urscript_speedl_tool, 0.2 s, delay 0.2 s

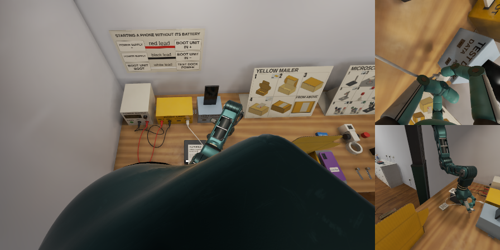R 177 761 403, -2 87 50, -3 -50 87, 26, tips 0 29 103, 15 8 139, -16 9 138. Base. Head -42 62. Camera 848, 0 88 47, 100 0 0

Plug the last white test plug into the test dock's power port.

speedl(in_tool([0.001, -0.036, 0.064, 0.00, 0.00, 0.00]), a=5)
rq_move(235)
set_thumb([0.000, 0.000, 0.000])
set_index([0.000, 0.000, 0.000])
set_middle([0.000, 0.000, 0.000])
set_base([0.000, 0.000, 0.00])
set_head([0.00, 0.00])
